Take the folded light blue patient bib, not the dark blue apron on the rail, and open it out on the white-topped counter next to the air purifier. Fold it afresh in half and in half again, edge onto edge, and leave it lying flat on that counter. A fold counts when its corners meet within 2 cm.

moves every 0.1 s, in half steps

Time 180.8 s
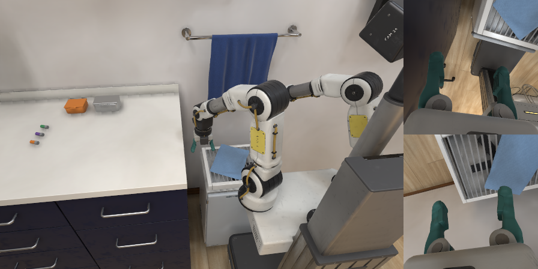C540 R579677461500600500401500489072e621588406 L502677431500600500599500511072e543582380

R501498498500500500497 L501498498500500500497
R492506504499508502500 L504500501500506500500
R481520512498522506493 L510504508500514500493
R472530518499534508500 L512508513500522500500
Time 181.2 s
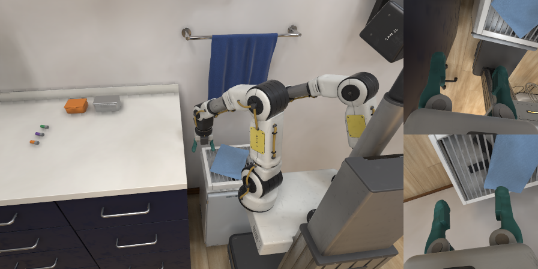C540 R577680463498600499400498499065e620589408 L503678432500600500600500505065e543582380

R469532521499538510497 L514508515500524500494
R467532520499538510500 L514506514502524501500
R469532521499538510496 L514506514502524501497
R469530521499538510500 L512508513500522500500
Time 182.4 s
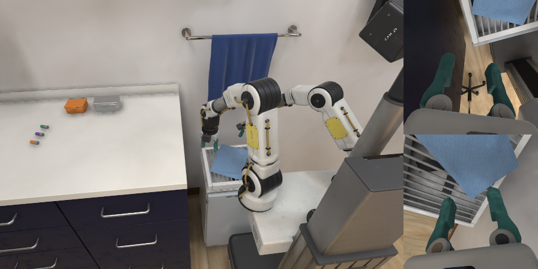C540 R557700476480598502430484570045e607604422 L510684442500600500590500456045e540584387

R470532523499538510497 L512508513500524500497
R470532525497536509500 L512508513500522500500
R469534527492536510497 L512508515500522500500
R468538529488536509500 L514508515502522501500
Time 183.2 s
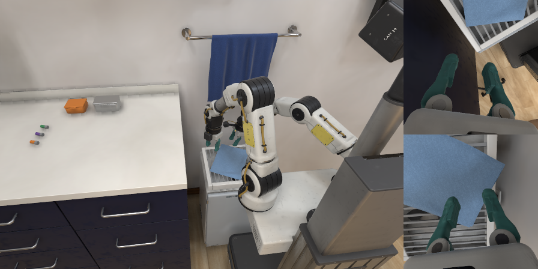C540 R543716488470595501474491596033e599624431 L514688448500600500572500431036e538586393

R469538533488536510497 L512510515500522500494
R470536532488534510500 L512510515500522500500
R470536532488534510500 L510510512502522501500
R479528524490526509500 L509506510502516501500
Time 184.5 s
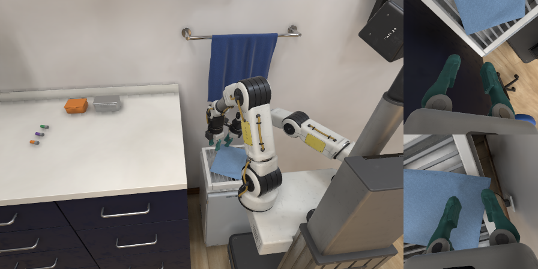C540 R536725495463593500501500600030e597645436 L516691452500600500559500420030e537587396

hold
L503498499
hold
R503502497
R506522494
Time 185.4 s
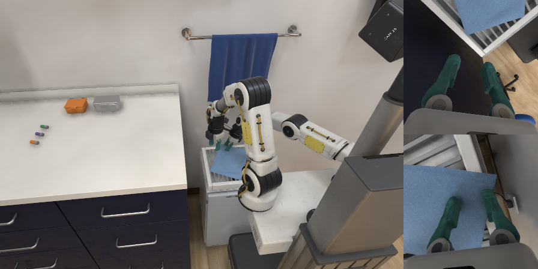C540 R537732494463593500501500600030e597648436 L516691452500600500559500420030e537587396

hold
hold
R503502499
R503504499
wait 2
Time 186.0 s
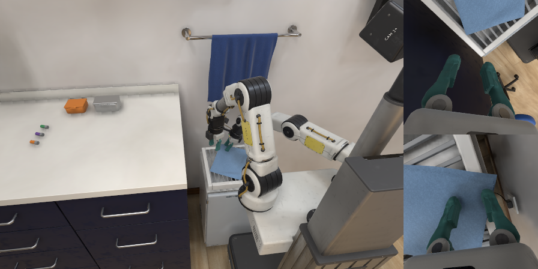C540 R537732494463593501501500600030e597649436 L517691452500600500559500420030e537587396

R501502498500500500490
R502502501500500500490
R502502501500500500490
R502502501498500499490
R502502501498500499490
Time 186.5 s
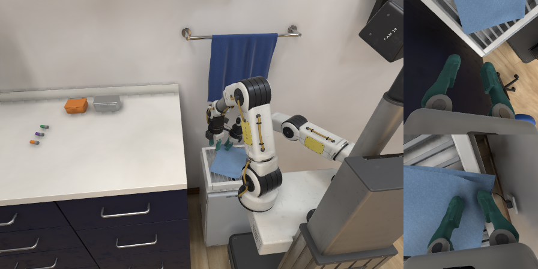C540 R537732495463593500501500600020e597650436 L516691452500600500559500420030e537587396

R502502501500500500490
R503502499500500500490
hold
R501502498500500500495
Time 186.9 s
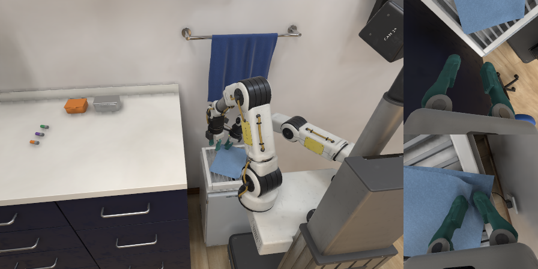C540 R537732495463593500501500600009e597651436 L516691452500600500559500420030e537587396

R501500496499500502495
hold
hold
R503500499
hold
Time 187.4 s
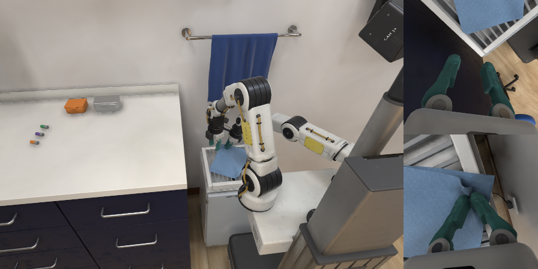C540 R537733495462593500501500600002e597651436 L516691452500600500559500420030e537587396

hold
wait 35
R507482487503500499500 L503502503500502500500
R513466477504498499500 L505508510500504500500
R518456468506494500500 L507512515500506500500
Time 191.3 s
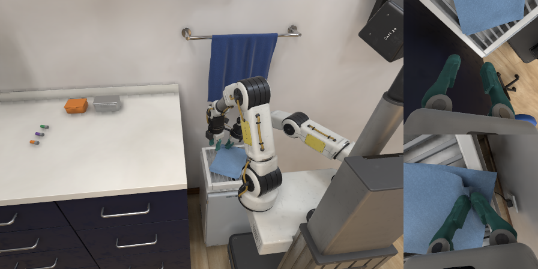C540 R538730493463593501500499600002e597643436 L517692453500600500558500419030e536588397

R522458463506492500500 L508516520500506500500
R531462456513490498500 L511526536500508500500
R540464447518486498500 L515538552500510500500
R548466438522482497500 L518546562502510501500
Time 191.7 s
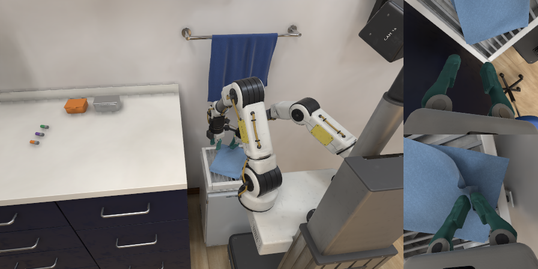C540 R544723485463592507494490599002e600624432 L518697460500600499554499416030e534592405

R549468439523482495500 L520546562502510501500
R546472444521482495500 L522546563502510501500
R537476451518484496500 L524546564502510501500
R525484466511488498500 L532550565502508501500
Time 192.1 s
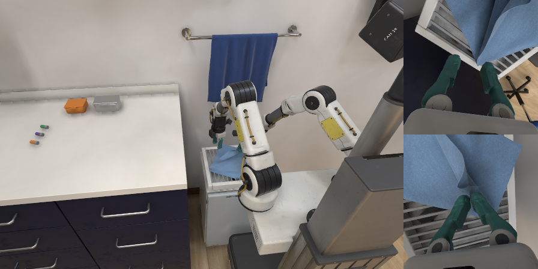C540 R553717474463592517482475595002e606610427 L522707473500600499548499412030e532601417

R517490483507494498500 L540552565502506501500
R510494491 L545554565502506501500
R507496492503498499500 L545554565502506501500
R505496491503498499500 L545554565504506501500
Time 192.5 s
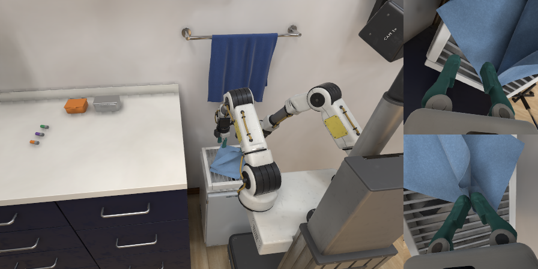C540 R555716471464591519479472594002e608607426 L530719486500600499544499410030e535614428

R505496493503498499500 L542550560504506501500
R504496495501498498500 L529532538
hold
hold
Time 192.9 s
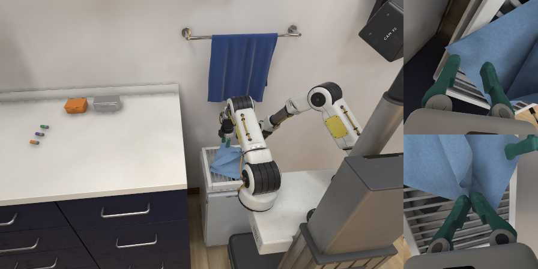C540 R556716470464591519477471593002e608606425 L536726495500600499541500409030e538624434

hold
hold
hold
hold
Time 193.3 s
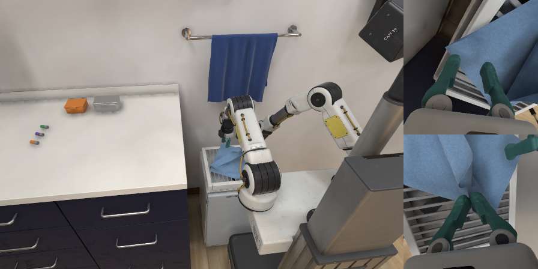C540 R556716470464591519477471593002e608606425 L536726495500600500541500409030e538624434

hold
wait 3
L505522498
L510542497
L507542498
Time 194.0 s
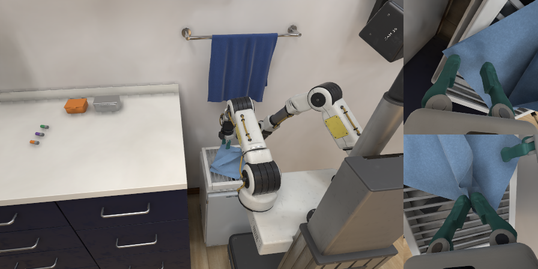C540 R556716470464591519477471593002e608606425 L537730495500600500541500409030e538627435

L504524499
L501510498
hold
hold
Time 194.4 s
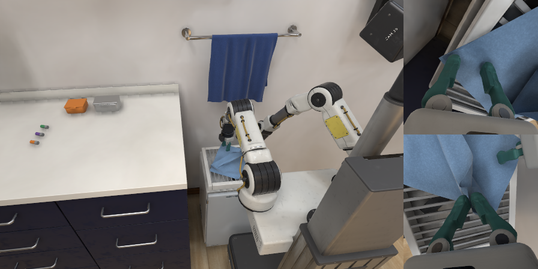C540 R556716470464591519477471593002e608606425 L537733495500600501541501409029e538629435

hold
L501502498498500499490
L500502500498500499490
L499502502500500500490
hold
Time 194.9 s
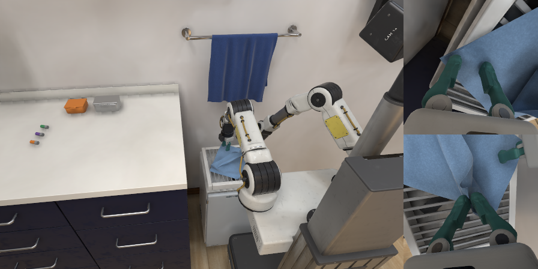C540 R556716470464591519477471593002e608606425 L537733495500600500541500409020e538629436

L500502500500500500490
L500502500500500500490
L500502500500500500490
hold
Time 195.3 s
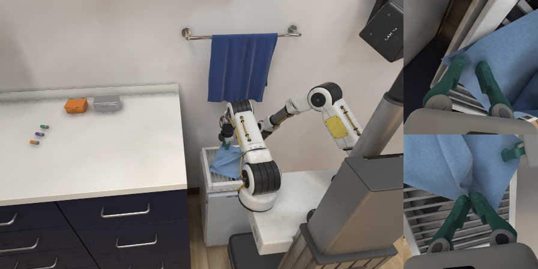C540 R556716470464591519477471593002e608606425 L537733496500600501541501409009e538630436

L501502498498500499495
hold
L503498499500500500500
hold
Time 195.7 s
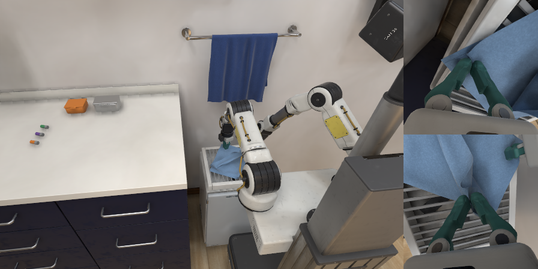C540 R556716470464591519477471593002e608606425 L537733496500600500541500409000e538630436

hold
hold
L501500498
hold
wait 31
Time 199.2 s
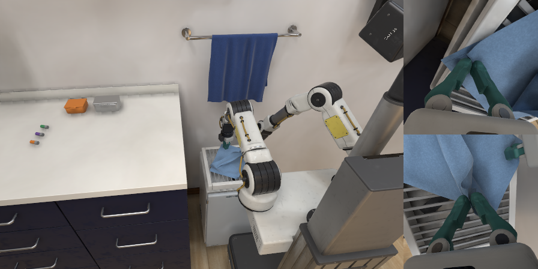C540 R556716470464591519477471593002e608606425 L537733496500600500541500409000e538630436

hold
hold
hold
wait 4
L501490496500500500508
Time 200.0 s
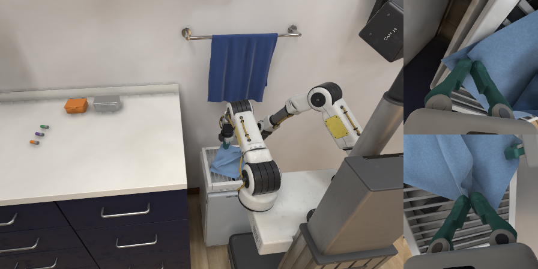C540 R556716470464591519477471593002e608606425 L537733496500600500541500409000e538630436

L502480494500500500521
L503478492
L505482493500500500536
L505486491
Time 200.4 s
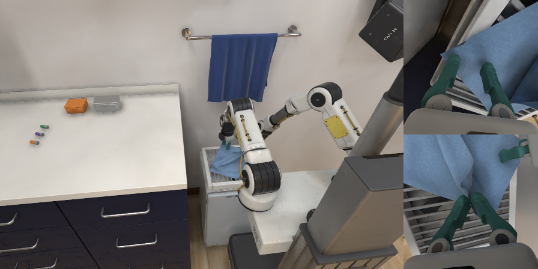C540 R556716470464591519477471593002e608606425 L537730494500600500541500409036e538627435

L505486493
L502490494
hold
hold
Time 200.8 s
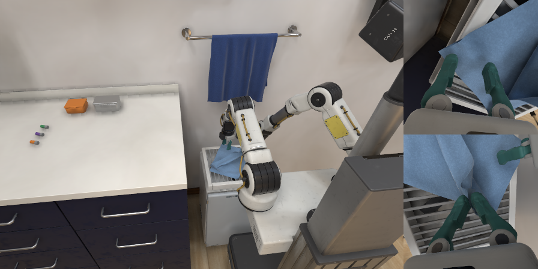C540 R556716470464591519477471593002e608606425 L537729494500600500541500409036e538625434

hold
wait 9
L503512499500500500497
L504524501
L504524499
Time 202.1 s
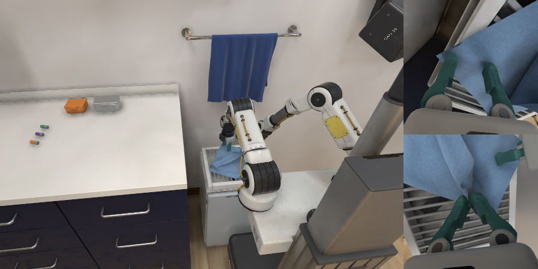C540 R556716470464591519477471593002e608606425 L538732494500600500541500409036e538627435

L502514501
L501506498502500501497
hold
hold
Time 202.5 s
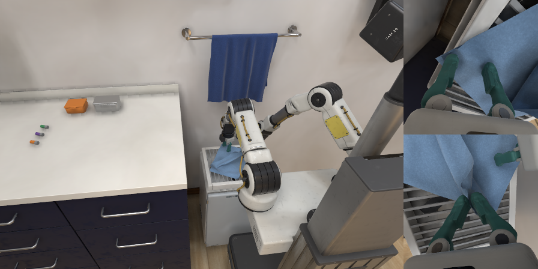C540 R556716470464591519477471593002e608606425 L538733494500600501541501409034e539628435

hold
hold
hold
L501504496498500499490
L501504498
